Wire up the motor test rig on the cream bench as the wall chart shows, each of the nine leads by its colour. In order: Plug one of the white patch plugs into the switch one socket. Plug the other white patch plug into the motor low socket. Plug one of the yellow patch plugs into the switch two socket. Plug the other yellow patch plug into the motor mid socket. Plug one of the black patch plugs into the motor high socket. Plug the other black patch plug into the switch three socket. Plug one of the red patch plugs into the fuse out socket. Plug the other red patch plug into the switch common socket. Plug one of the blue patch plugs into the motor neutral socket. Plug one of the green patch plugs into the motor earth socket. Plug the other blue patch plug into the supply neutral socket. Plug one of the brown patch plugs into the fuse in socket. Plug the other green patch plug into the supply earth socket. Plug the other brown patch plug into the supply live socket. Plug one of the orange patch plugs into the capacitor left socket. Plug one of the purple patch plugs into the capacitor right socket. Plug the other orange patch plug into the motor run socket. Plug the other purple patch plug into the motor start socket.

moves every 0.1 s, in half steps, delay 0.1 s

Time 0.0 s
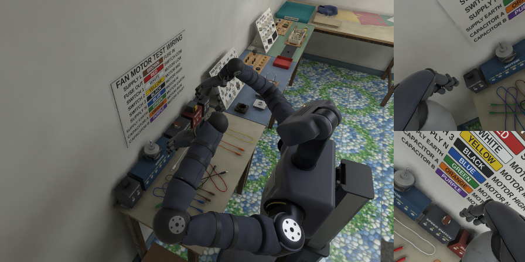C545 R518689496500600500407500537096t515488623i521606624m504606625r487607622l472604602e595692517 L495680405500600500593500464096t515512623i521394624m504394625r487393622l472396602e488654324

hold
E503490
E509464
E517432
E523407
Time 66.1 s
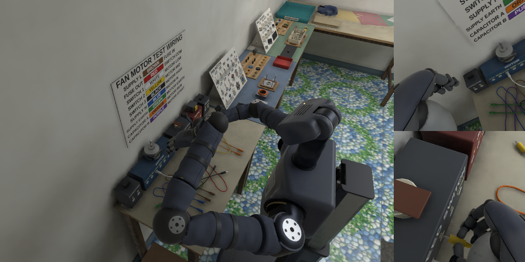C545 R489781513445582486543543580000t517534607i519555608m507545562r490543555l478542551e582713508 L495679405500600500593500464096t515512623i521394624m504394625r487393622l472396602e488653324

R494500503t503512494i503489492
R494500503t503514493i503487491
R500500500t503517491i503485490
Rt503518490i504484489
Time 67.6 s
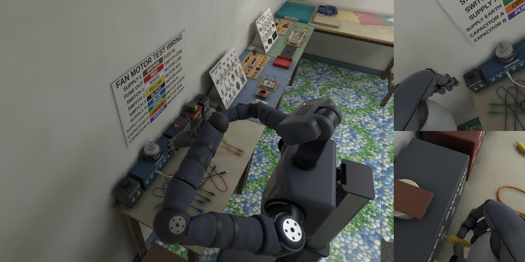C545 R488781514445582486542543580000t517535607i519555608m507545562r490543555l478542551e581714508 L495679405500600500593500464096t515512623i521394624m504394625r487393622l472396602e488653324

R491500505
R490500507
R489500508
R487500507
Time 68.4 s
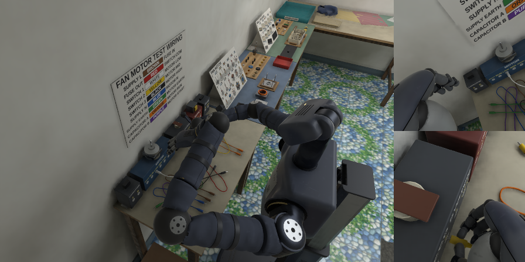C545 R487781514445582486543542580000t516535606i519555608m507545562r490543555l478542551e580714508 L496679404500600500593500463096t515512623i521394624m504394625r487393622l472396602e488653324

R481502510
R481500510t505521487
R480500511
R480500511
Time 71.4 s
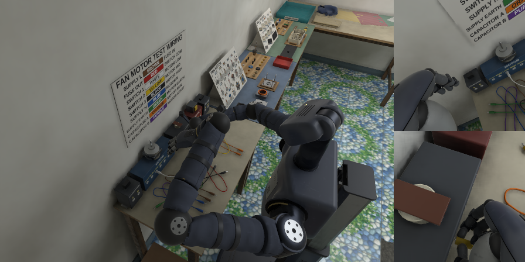C545 R485781515445582486543542580000t512536605i519555608m507545562r490543555l478542551e577714507 L496679404500600500593500463096t515512623i521394624m504394625r487393622l472396602e488653324

R480502514
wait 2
R483502511
R487502510
R489502508
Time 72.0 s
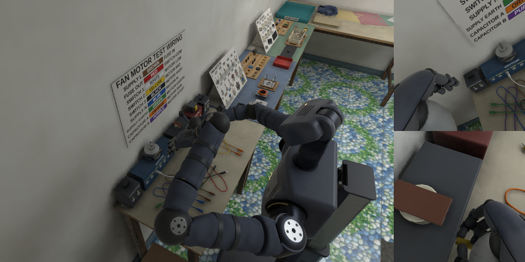C545 R484781515445582486543542580000t512536605i519555608m507545562r490543555l478542551e577714506 L496679404500600500593500464096t515512623i521394624m504394625r487393622l472396602e488653324

R491502508
R493500507500500500500
R494500506
R497502503
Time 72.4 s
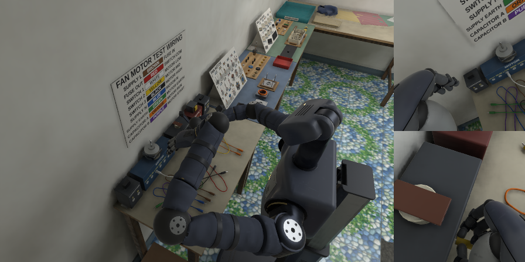C545 R484781515445582486543542580000t513536605i519555608m507545562r490543555l478542551e578714507 L495679404500600500593500464096t515512623i521394624m504394625r487393622l472396602e488653324

R499502501
hold
hold
R499500501
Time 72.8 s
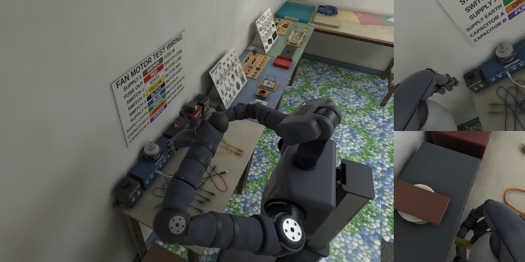C545 R485781515445582486543542580000t514535605i519555608m507545562r490543555l478542551e578714507 L495679405500600500593500464096t515512623i521394624m504394625r487393622l472396602e488653324

hold
R499502501
hold
Rt504513493i503487492
Rt501502499i501497499
Rt500499500i500501500
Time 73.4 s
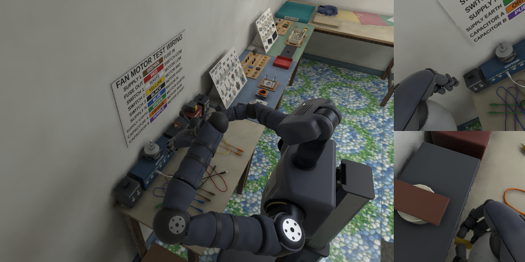C545 R485781515445582486543542580000t514535606i519555608m507545562r490543555l478542551e578714507 L495679405500600500593500464096t515512623i521394624m504394625r487393622l472396602e488653324

Rt500497501i500502500
Rt500496500i499503499
Rt501494500i499508499m500499502r500499501l500499501
Rt502493501i499508499m500499506r500499502l501497503
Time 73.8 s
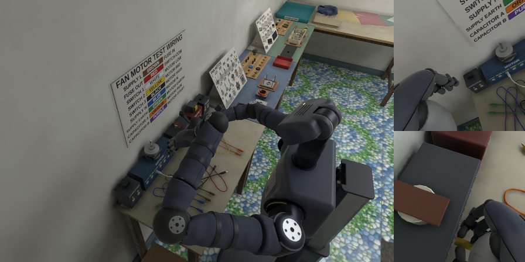C545 R485781515445582486543542580005t513531606i518558608m507545562r490543555l478542551e578714507 L495680405500600500593500464096t515512623i521394624m504394625r487393622l472396602e488653324

Rt503495500m500498507r500499505l500499504
Rt503500500i500502500m500499507r500499504l500499503
Rt502503500m499500506r500499506l501500506
Rr500499505l501499504
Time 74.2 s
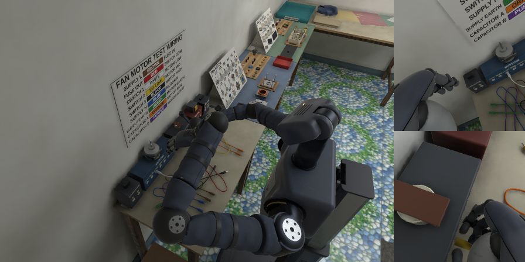C545 R485781515445582486543542580012t517527606i518565608m507543571r490541560l478540555e578714507 L495679405500600500593500464096t515512623i521394624m504394625r487393622l472396602e488653324

Ri500499500r500499505l501500504
Rr500500502
Rm500500501r500500501l500500501
hold
R503500497m500501502
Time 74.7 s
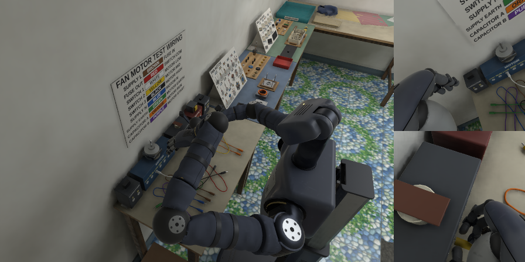C545 R485781515445582486542542580009t517529607i518565608m506543573r490540566l479539559e578714507 L495679405500600500593500464096t515512623i521394624m504394625r487393622l472396602e488653324

R509500495
R516502493
R519502490
R519500490m500500499
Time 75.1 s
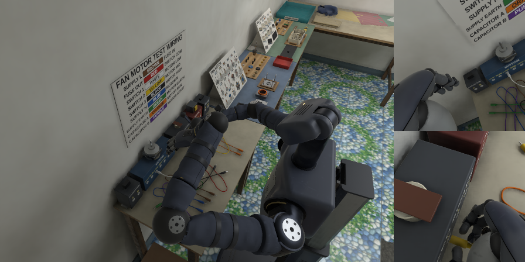C545 R487782514445582486543542580010t517529607i518565608m506544575r490540566l479539559e580714508 L495680405500600500593500464096t515512623i521394624m504394625r487393622l472396602e488653324

R519500490
R516500490
R509500495
hold
